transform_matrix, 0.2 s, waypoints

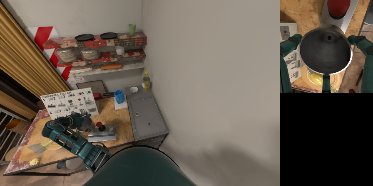R 394 411 1061, 18 -3 -98, -97 17 -18, 105, tips 0 -65 153, 51 29 153, -52 30 153. Base. Head 0 48. Camera 110 1 1733, 67 0 -74, 0 -100 0
matrix: -0.175 -0.969 0.177 0.394 -0.985 0.172 -0.030 0.411 -0.002 -0.179 -0.984 1.061; gripper: 0.105; thumb: 0.000 -0.065 0.153; index: 0.051 0.029 0.153; middle: -0.052 0.030 0.153
base: 0.000 0.000 0.000
head: 0.002 0.838

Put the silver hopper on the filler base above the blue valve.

matrix: -0.133 -0.976 0.173 0.393 -0.991 0.132 -0.022 0.409 -0.001 -0.175 -0.985 1.063; gripper: 0.091; thumb: 0.000 -0.045 0.153; index: 0.022 0.016 0.149; middle: -0.022 0.014 0.149
base: 0.000 0.000 -0.001
